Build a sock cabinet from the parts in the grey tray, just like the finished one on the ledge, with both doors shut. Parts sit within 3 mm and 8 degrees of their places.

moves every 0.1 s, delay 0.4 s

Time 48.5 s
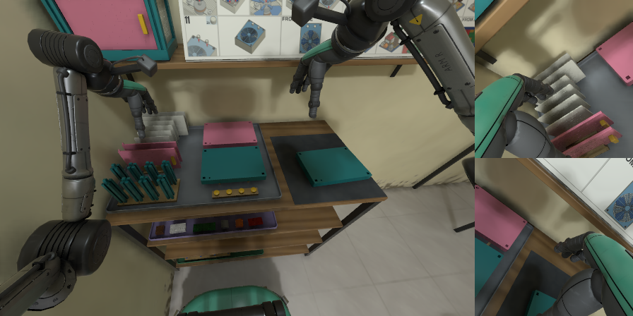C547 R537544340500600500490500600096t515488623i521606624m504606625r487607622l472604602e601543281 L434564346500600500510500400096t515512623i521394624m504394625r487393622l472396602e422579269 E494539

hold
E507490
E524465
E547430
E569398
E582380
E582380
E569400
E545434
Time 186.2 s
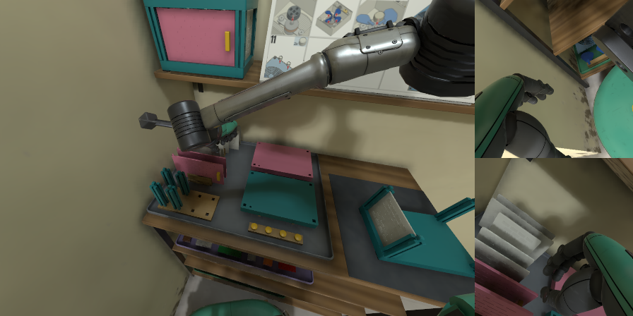C544 R484574339507597525524474594013t515533624i524561626m507561625r490540566l479539559e554500294 L435700220494600503500503400096t515512623i521394624m504394625r487393622l472396602e438577159 E494536

hold
hold
hold
R498501506t500501500i500499500m500499500
R495504514
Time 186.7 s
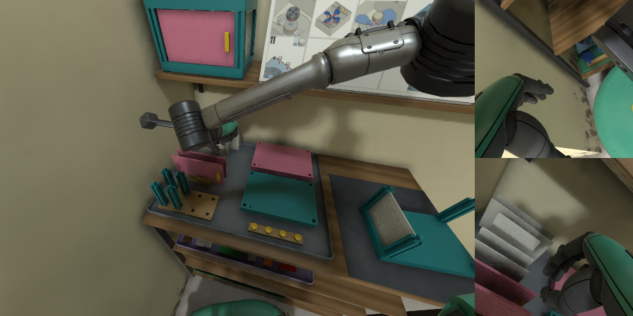C544 R484573339506597525524474594013t515533624i524561626m507561625r490540566l479539559e554500294 L434700220494600503500503400096t515512623i521394624m504394625r487393622l472396602e437577160 E494536

R491508526
R489510536
R487512543
R486512544
R488511541
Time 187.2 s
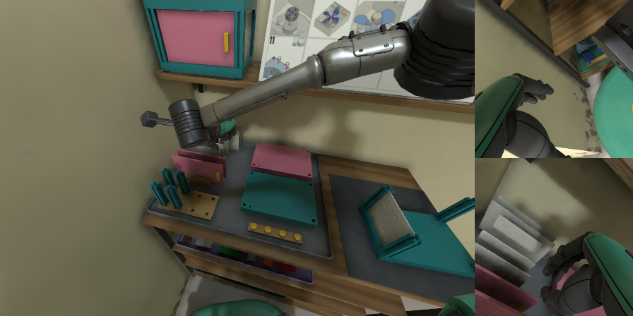C544 R482575347506597525524474594012t515533624i524560626m507560625r490540566l479539559e551502296 L434700221493600503500503400096t515512623i521394624m504394625r487393622l472396602e437577160 E494536

R492509535
R497507529
R500506524e494516503
R502506522e498518504
R501505520e497516503
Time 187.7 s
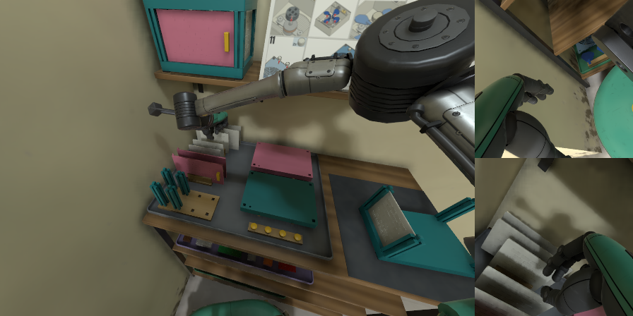C544 R476581367507597524524475594012t515533624i524560626m507560625r490540566l479539559e542512298 L434700221493600503500503400096t515512623i521394624m504394625r487393622l472396602e437577160 E494536

R501505515
R500500510
hold
hold
hold
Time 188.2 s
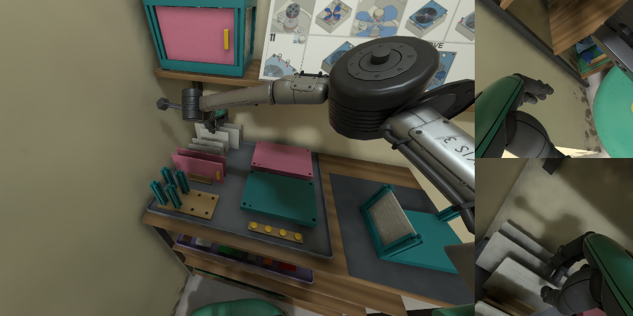C545 R477583376506597525524474594012t515533624i524560626m507560625r490540566l479539559e539519299 L434699220493600503500503400096t515512623i521394624m504394625r487393622l472396602e437576159 E494536

hold
R500500501
R500502501
R499504501
R499506501
R499506500
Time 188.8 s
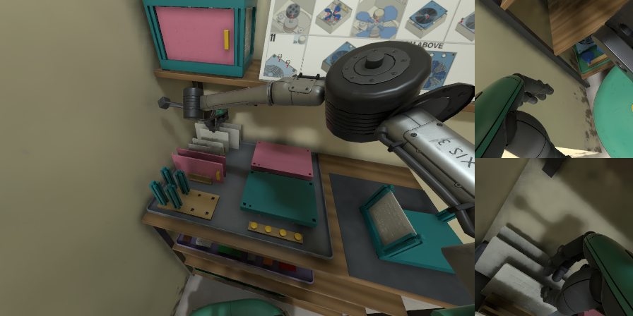C545 R477583377506597525524474594012t515533624i524560626m507560625r490540566l479539559e539519299 L434699220493600503500503400096t515512623i521394624m504394625r487393622l472396602e437576159 E494536

R500506499
R500505499
R500505500
R500506500
R500506500
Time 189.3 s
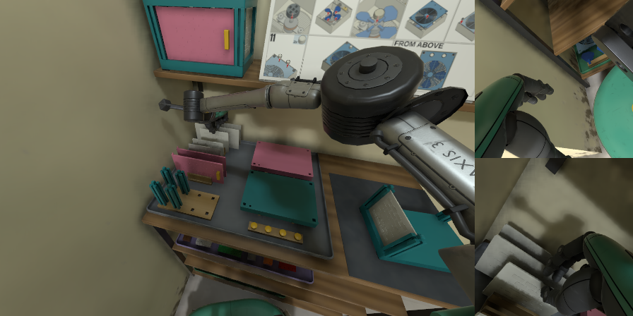C545 R476585378506597525524474593012t515533624i524560626m507560625r490540566l479539559e538521299 L434699220493600503500503400096t515512623i521394624m504394625r487393622l472396602e437576159 E494536

R500506500
hold
hold
R500500500
hold
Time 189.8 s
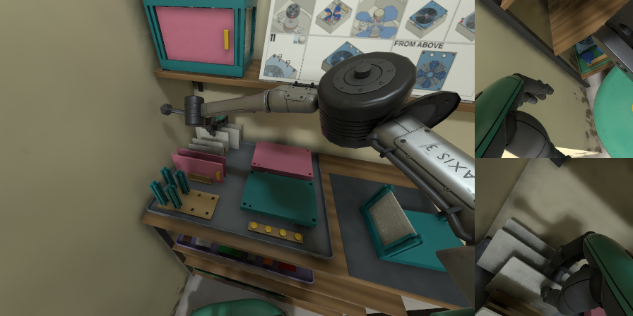C545 R476589378506597525524474594012t515533624i524560626m507560625r490540566l479539559e537522299 L434699220493600503500503400096t515512623i521394624m504394625r487393622l472396602e437576159 E494536

Rt500501500i500498500m500499500
Rt500505500i500494500m500495500
hold
Rt500505500i500494500m500495500
Rt500505500i500495500m500495500
Rt500502499i499497499m500499499
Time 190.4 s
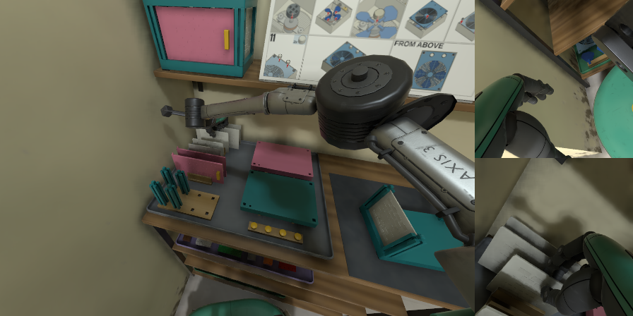C545 R476589378506597525524474594008t515535624i524558626m507559625r490540566l479539559e537523299 L434699220493600503500503400096t515512623i521394624m504394625r487393622l472396602e437576159 E494536

Rt500508497i498496498m499497498r500500499l500501499
Rt501514495i498494497m499495497r500500497l501500497
Rt502515494i498493497m499494497l501500497
Ri498492497r500500497l501500497
Rm500493497r500500497l500500497
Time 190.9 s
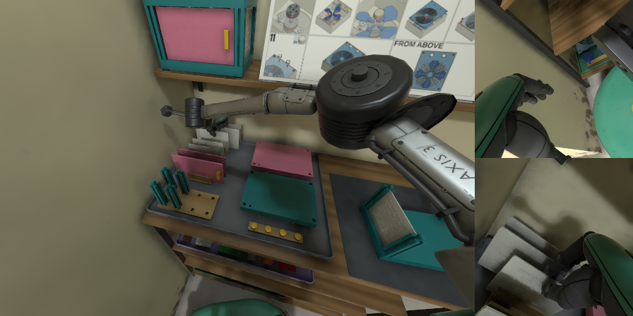C544 R476589378506597525524474594002t515537625i524553626m507554625r490540566l479539559e537523300 L434700220493600503500503400096t515512623i521394624m504394625r487393622l472396602e437576159 E494536

hold
Rr500500497l500500498
Rm499494497l500501498
R500498499r500501497
R500495499
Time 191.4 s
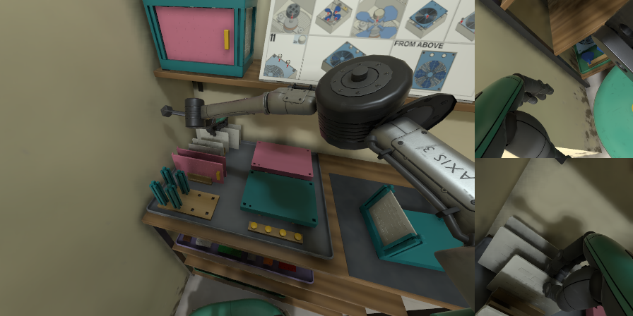C544 R476589378506597525524474594000t515539624i523553626m507554625r490540561l479539555e537523299 L434699220493600503500503400096t515512623i521394624m504394625r487393622l472396602e437576159 E494536

R500492500r500501498l500501499
R500490500
R500488499
R500487497t501514495r500501499l500501499
R500488496
R501489494
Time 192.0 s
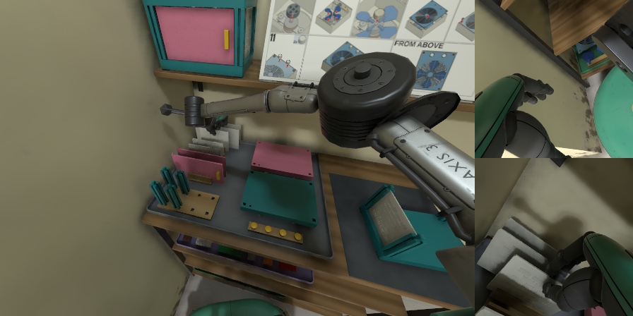C544 R476587377506597525524474593000t515539624i523553626m506554625r490541557l478541552e538521299 L434699220493600503500503400096t515512623i521394624m504394625r487393622l472396602e437576159 E494536

R501490493
R500491495
R500495497
hold
hold
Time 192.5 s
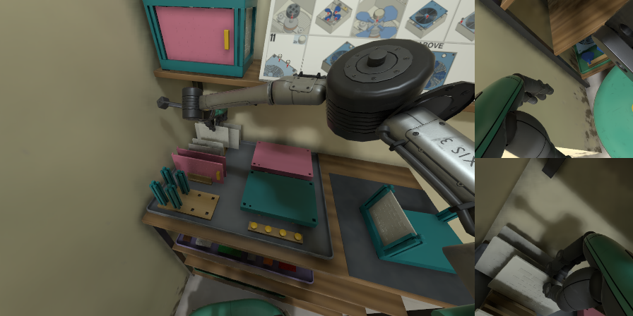C545 R477581375506597525524474593000t515539624i523553626m506554625r490542556l478542551e540517299 L434699220493600503500503400096t515512623i521394624m504394625r487393622l472396602e437576159 E494536

R505500498
R511499496
R522499493
R530499490
R536499489
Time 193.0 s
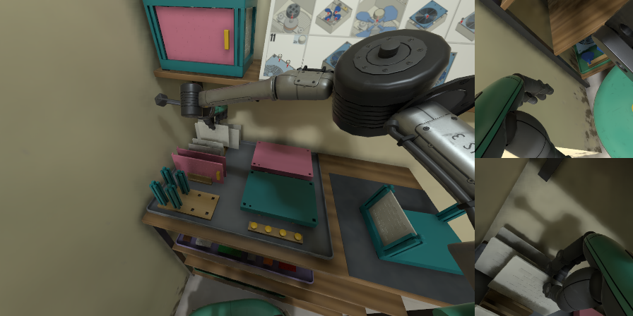C545 R477580374506597525524474594000t515539624i523553626m506554625r490542556l478542551e541516299 L434699220493600503500503400096t515512623i521394624m504394625r487393622l472396602e437576159 E494536

R538499489
R538499489
R538499489
R538499489
R537499488
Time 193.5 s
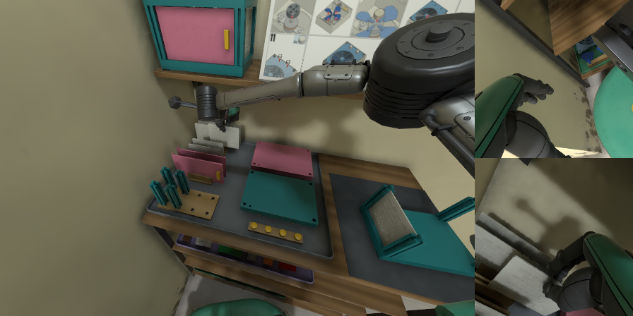C545 R490579370506596526524474593000t515539624i523553626m506554625r490542556l478542551e557511298 L434699220493600503500503400096t515512623i521394624m504394625r487393622l472396602e437576159 E494536

R534499485
R529498480
R519495471
R510493462
R503491456499501499500
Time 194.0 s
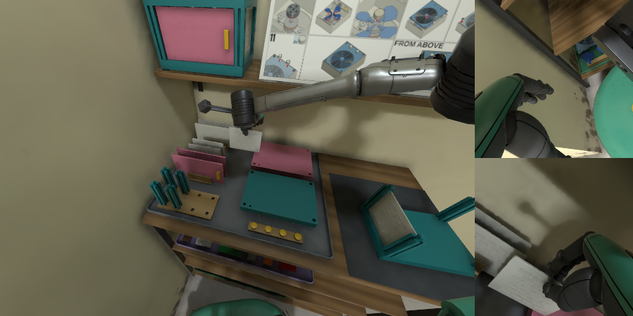C545 R510579364506596526524474593000t515539624i523553626m506554625r490542556l478542551e575508293 L434699220493600503500503400096t515512623i521394624m504394625r487393622l472396602e437576159 E494536

R501489454499503499500e507488492
R503484458499507500500e504486492
R506480463499511500500
R509478467498514500500
R511473472497517500500
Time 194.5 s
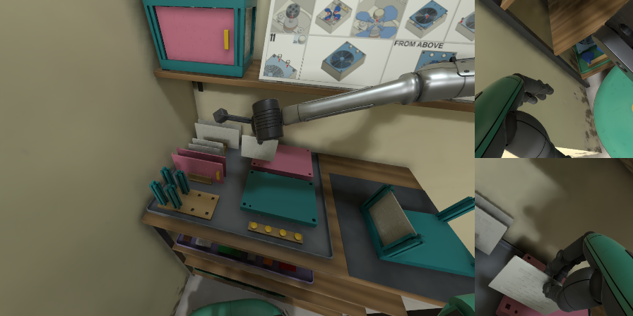C544 R517576346506597525525474593000t515539624i523553626m506554625r490542556l478542551e585505288 L434700220493600503500503400096t515512623i521394624m504394625r487393622l472396602e437576159 E494536

R512471473497518501500
R511471474498519501500
R511472475498518500500e494477490
R511475477497517500500e491470485
R508480481498513500500e493473485
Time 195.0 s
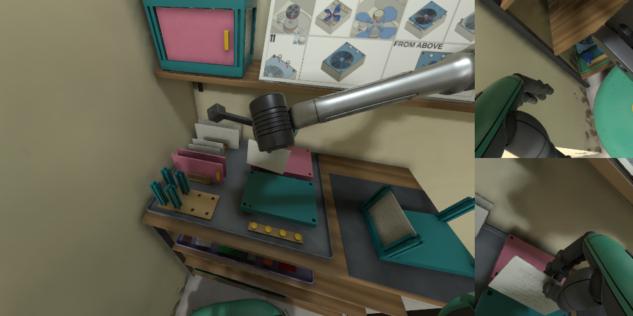C544 R522564327511597521548477585000t515539624i523553626m506554625r490542556l478542551e586498284 L434700220493600503500503400096t515512623i521394624m504394625r487393622l472396602e437576159 E494536

R505487487499509500500e495484490
R502493494e496492495
R501498499
R500499501499500499500
hold
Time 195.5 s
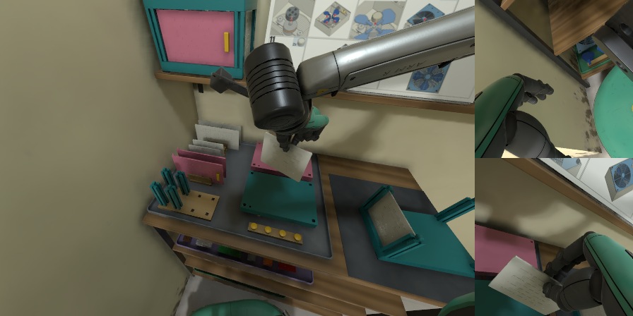C544 R527553316514598516568479570000t515539624i523553626m506554625r490542556l478542551e583488278 L434700221493600503500503400096t515512623i521394624m504394625r487393622l472396602e437577160 E494536

hold
hold
B497496493
B490489481
B482481468
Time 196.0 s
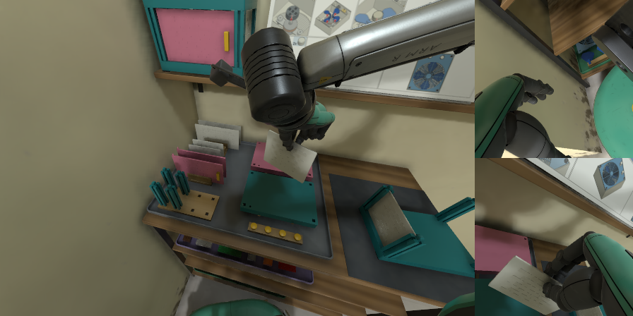C544 R527552316515598515568479570000t515539624i523553626m506554625r490542556l478542551e583487278 L434700221493600503500503400096t515512623i521394624m504394625r487393622l472396602e437577160 E494536

R505499496 B476475457
B471470448
B467467442
B466466440
B467467441
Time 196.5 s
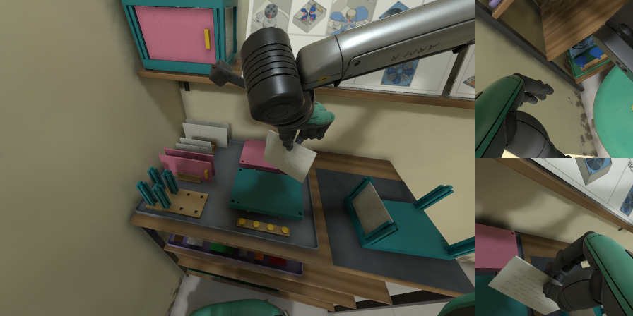C544 R527552316515598515568479570000t515539624i523553626m506554625r490542556l478542551e583487277 L434700220494600503500503400096t515512623i521394624m504394625r487393622l472396602e437577159 E494536

B471470447
B476474456
B482481467
B489488480
hold
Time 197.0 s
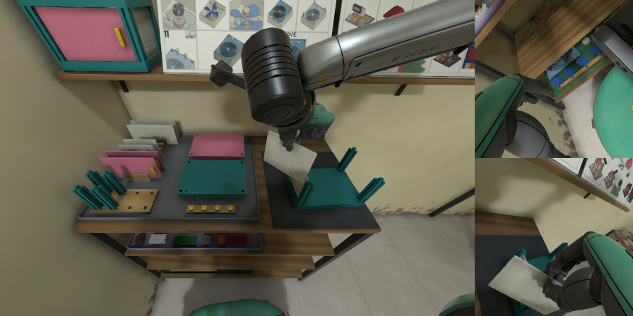C544 R527552316515598515568479570000t515539624i523553626m506554625r490542556l478542551e582487278 L434700221493600503500503400096t515512623i521394624m504394625r487393622l472396602e436577160 E494536

hold
hold
hold
hold
R506500502500502500500e500496496
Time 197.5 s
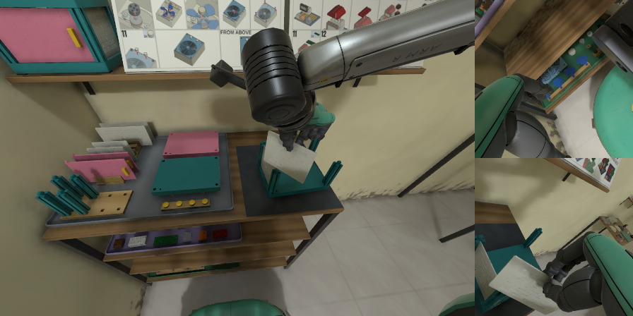C544 R527552316515598515568479570000t515539624i523553626m506554625r490542556l478542551e583487278 L434700221493600503500503400096t515512623i521394624m504394625r487393622l472396602e437577160 E494536

R512501508500506500500e502493492
R522501516500511500500e507497493
R532501522500514500500e512504496
R539501525500517500500e514508498
R541502526500518500500t502513496i499492497r499501499e513509499
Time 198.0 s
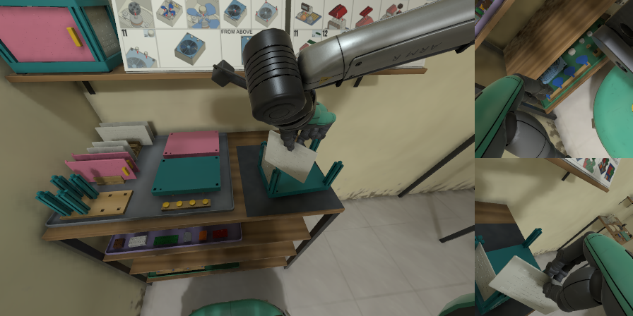C544 R529553317515598514571479567000t515539624i523553626m506554625r490542556l478542551e583486276 L434700221493600503500503400096t515512623i521394624m504394625r487393622l472396602e437577160 E494536

R540502526501519500500
R540501526501519500500
R541502526500518500500
R541502526500517500500
R537503525501515500500
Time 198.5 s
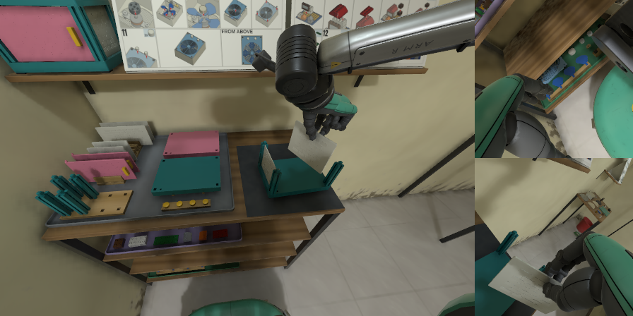C544 R550554331518598509589480541000t515539624i524552625m506554625r490543556l478542551e589490275 L434700221493600503500503400096t515512623i521394624m504394625r487393622l472396602e437577160 E494536

R531504522501512499500
R522506519500507499500
R515506515500503499500
R510505511
R506503507501500500500
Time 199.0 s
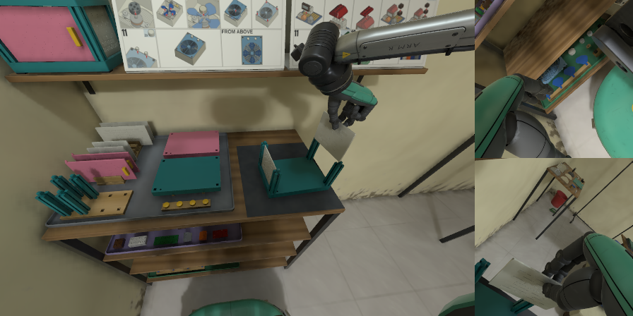C544 R569556343520598503597480516000t515539624i524552625m506554625r489543556l478542551e592495277 L434700221493600503500503400096t515512623i521394624m504394625r487393622l472396602e436577160 E494536

hold
R500500501
hold
hold
R501500500500501502500
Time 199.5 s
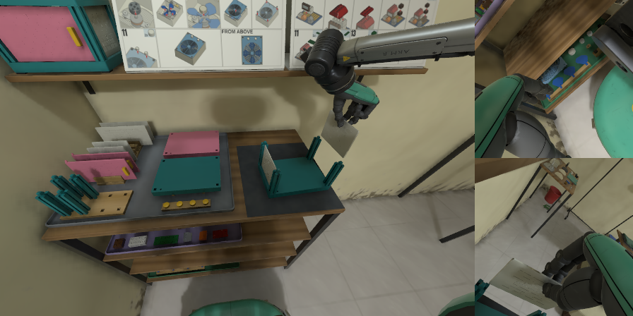C544 R573558347520598503597480514000t515539624i524552625m506554625r489543556l478542551e592496278 L434700221493600503500503400096t515512623i521394624m504394625r487393622l472396602e437577160 E494536

R502501501499502504500
R502501501499503505500
R501501501499503505500
R501501500499502504500t503514495m499495498
R501502500499502504500
hold
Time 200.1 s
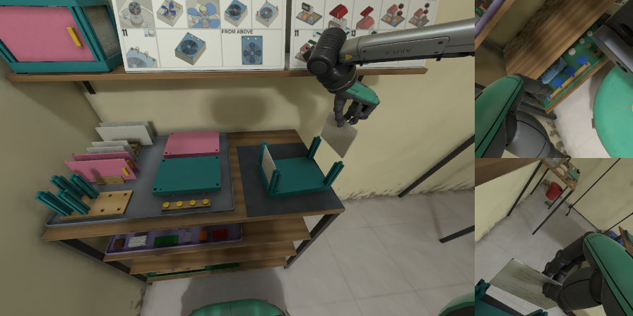C544 R573558347516599502598484512000t515539624i524552625m506554625r489543556l478542551e593497278 L434700221493600503500503400096t515512623i521394624m504394625r487393622l472396602e437577160 E494536

hold
hold
R500500500
R500501500499499499500
R500502500
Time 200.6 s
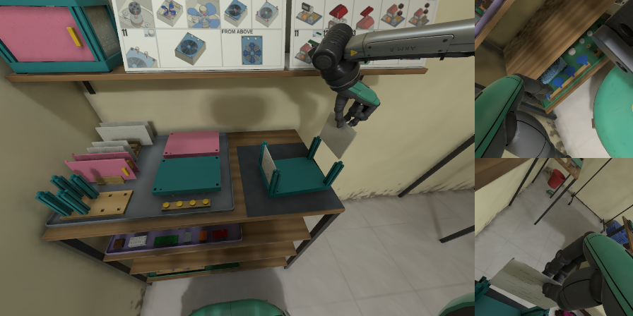C544 R573559347510599500599490510000t515539624i524552625m505554625r489543556l478542551e593498278 L434700221493600503500503400096t515512623i521394624m504394625r487393622l472396602e437577160 E494536

R500503500499500500500
R501504500
R501504500
R500504500
R500504500
R500504500
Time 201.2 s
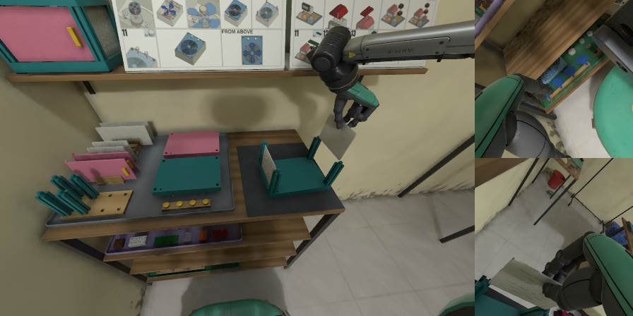C544 R574561348511599499599489510000t515539624i524552625m505554625r489543556l478542551e593499279 L434700221493600503500503400096t515512623i521394624m504394625r487393622l472396602e437577160 E494536

R500504500
R500504500
R500504500
R500504500
R499505500
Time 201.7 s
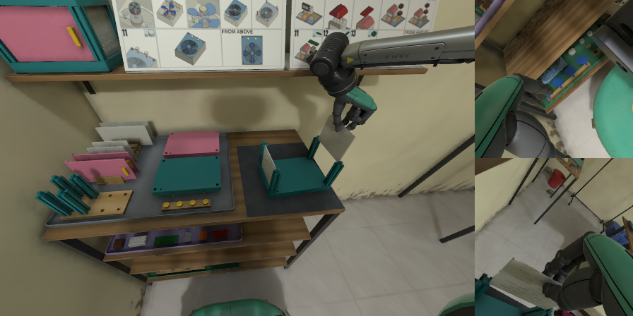C544 R574563348511599499599489510000t515539624i524552625m505554625r489543556l478542551e593499279 L434700221493600503500503400096t515512623i521394624m504394625r487393622l472396602e437577160 E494536

R500505499
R500504500
R500503500
hold
hold
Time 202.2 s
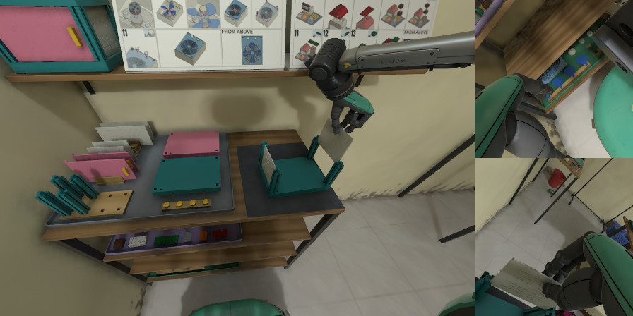C544 R574565347511599499599489510000t515539624i524552625m505554625r489543556l478542551e593500280 L434700221493600503500503400096t515512623i521394624m504394625r487393622l472396602e437577160 E494536

hold
hold
Rt502514495i497492496
R501499499
hold
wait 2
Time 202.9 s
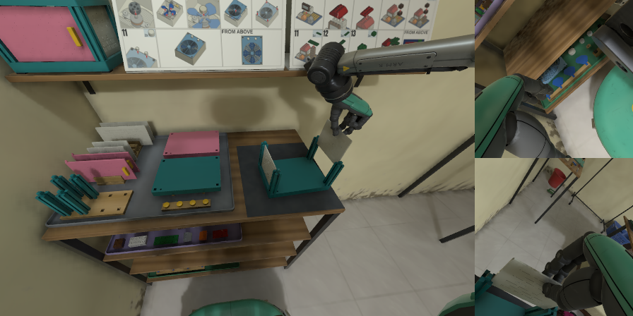C544 R573566348511599499599489510000t515539624i524552625m505554625r489543556l478542551e593501280 L434700221493600503500503400096t515512623i521394624m504394625r487393622l472396602e437577160 E494536

R500500501499500500500
R501501502498499501500
R501502502498499501500
R500504501
R499505500
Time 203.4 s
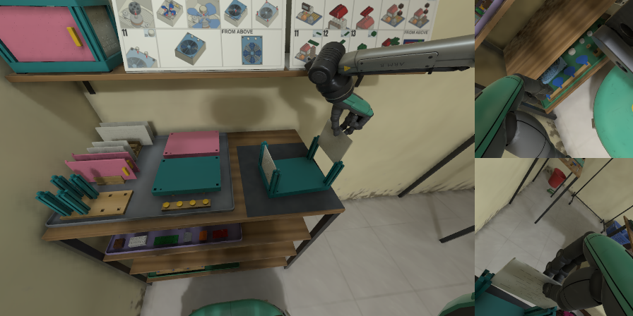C544 R574566348511599498599489510000t514539624i523552625m505554625r489543556l478542551e593501280 L434700221493600503500503400096t515512623i521394624m504394625r487393622l472396602e437577160 E494536

R500505500
R500506500
R500506500
R500506500
R500505500
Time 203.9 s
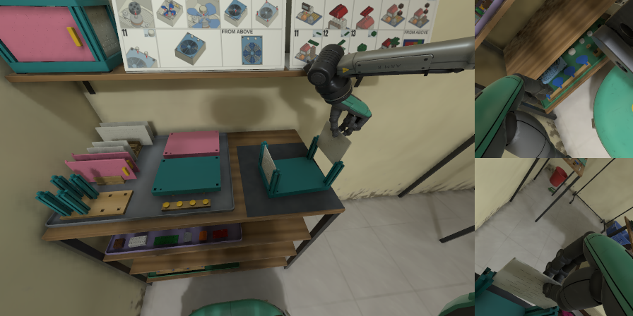C544 R574568348510599497599490511000t514539624i523552625m505554625r489543556l478542551e593501280 L434700221493600503500503400096t515512623i521394624m504394625r487393622l472396602e437577160 E494536

R500505500
R500506499
R500506499
R500506500
R500505500
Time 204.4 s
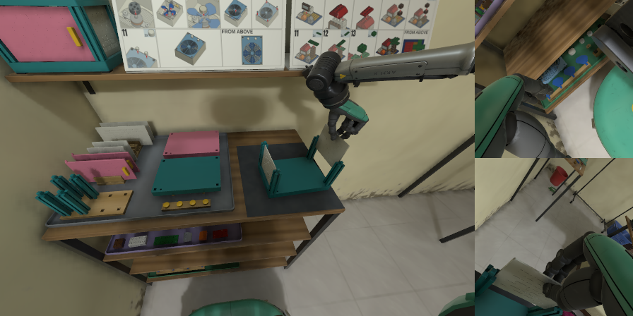C544 R574571348510599497599490511000t514539624i523552625m505554625r489543556l478542551e593503281 L434700221493600503500503400096t515512623i521394624m504394625r487393622l472396602e437577160 E494536

R500505500
R500505500
R500506500
R500506500
R500505499
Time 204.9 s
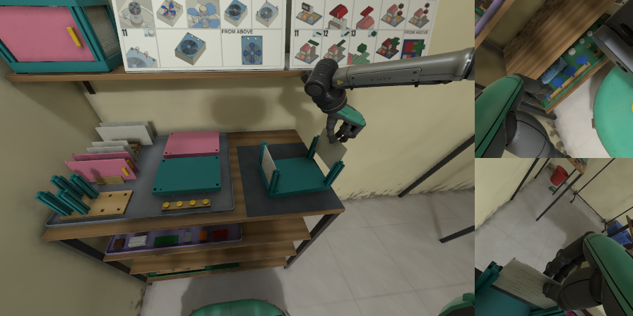C544 R574575348510599497599490511000t514539624i523552625m505554625r489543556l478542551e593504282 L434700221493600503500503400096t515512623i521394624m504394625r487393622l472396602e437577160 E494536

R500505499i499493497m500494497
R500505500
R500506500
R499506500
R499506500
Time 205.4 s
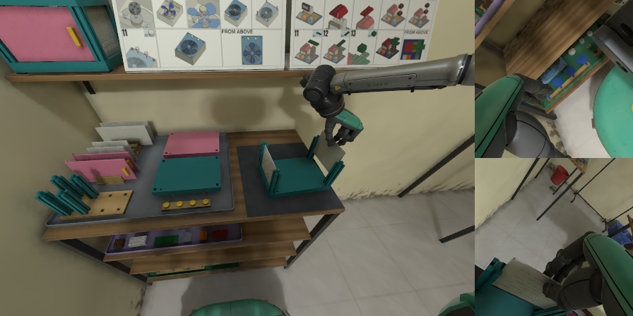C544 R574577348510599497599490511000t515539624i523552625m505554625r489543556l478542551e593505282 L434700221493600503500503400096t515512623i521394624m504394625r487393622l472396602e437577160 E494536

R500505500
R501505500e503507501
R500505500e504510501
R500506500
R500506499
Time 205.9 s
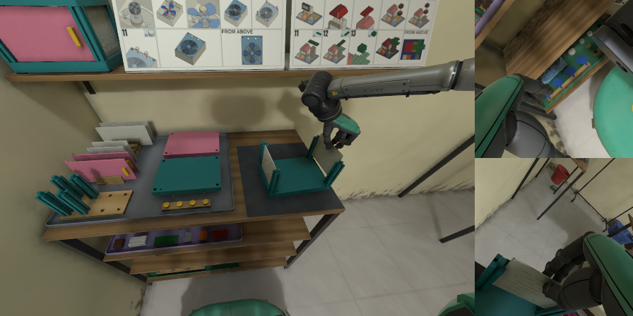C544 R574580348510599497599490511000t515539624i524552625m506554625r489543556l478542551e593506283 L434700221493600503500503400096t515512623i521394624m504394625r487393622l472396602e437577160 E494536

R500505500
R500505500
R500506500
R500506500
R500506500
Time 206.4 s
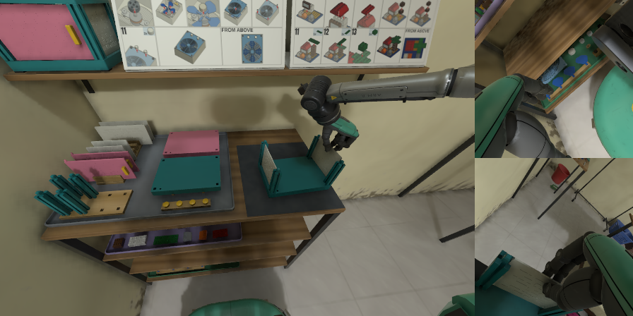C544 R574583348510599497599490511000t515539624i524552625m506554625r489543556l478542551e594509283 L434700220493600503500503400096t515512623i521394624m504394625r487393622l472396602e437576159 E494536

R500505500
R500505500
R500499500
hold
hold
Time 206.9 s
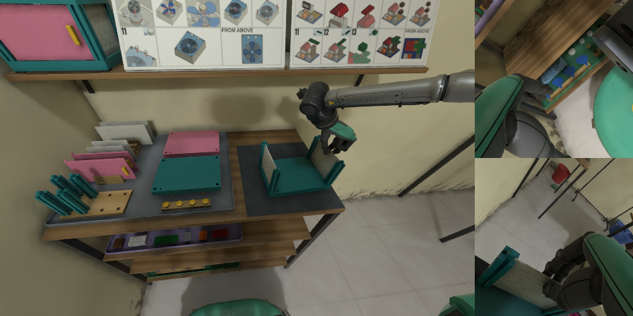C544 R574586348510599497599490511000t515539624i524552625m506554625r489543556l478542551e593510284 L434700220493600503500503400096t515512623i521394624m504394625r487393622l472396602e437576159 E494536

hold
hold
R500500500
Ri498493498
Rt501506498i499497499m500498499
